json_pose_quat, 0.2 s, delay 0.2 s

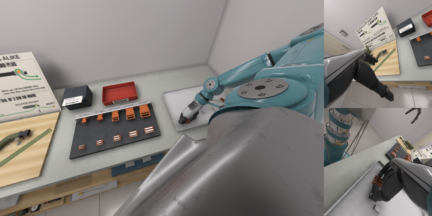R 226 -387 0, 0 0 -100, 42 91 0, 15, tips 17 24 107, 18 66 108, 6 43 74. L 462 227 227, 0 0 -100, -100 0 0, 96, tips 15 12 123, 21 -106 124, 4 -106 125. Base. Head -49 52. Camera 111 -56 526, 41 -47 -78, -75 -66 0
{"right": {"position": [0.226, -0.387, 0.000], "rotation": [0.001, 0.216, 0.976, 0.002], "gripper": 0.015, "thumb": [0.017, 0.024, 0.107], "index": [0.018, 0.066, 0.108], "middle": [0.006, 0.043, 0.074]}, "left": {"position": [0.462, 0.227, 0.227], "rotation": [0.000, 0.707, -0.707, 0.000], "gripper": 0.096, "thumb": [0.015, 0.012, 0.123], "index": [0.021, -0.106, 0.124], "middle": [0.004, -0.106, 0.125]}, "base": [0.000, 0.000, 0.000], "head": [-0.850, 0.899]}

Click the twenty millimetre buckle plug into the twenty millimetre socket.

{"right": {"position": [0.225, -0.388, 0.000], "rotation": [0.001, 0.216, 0.976, 0.001], "gripper": 0.009, "thumb": [0.017, 0.029, 0.105], "index": [0.019, 0.061, 0.106], "middle": [0.006, 0.043, 0.071]}, "left": {"position": [0.462, 0.226, 0.227]}}
